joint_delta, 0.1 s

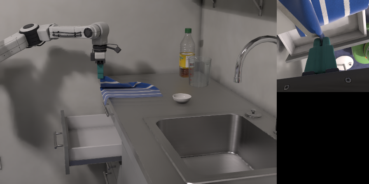R joints 47 109 89 81 71 94 -32, 412 -599 993, 0 0 -100, -99 13 0, 3. Torso joints 263. Camera -1386 -374 1452, 93 -22 -29, -22 -97 0

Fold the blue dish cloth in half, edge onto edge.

R508489512535508477457501
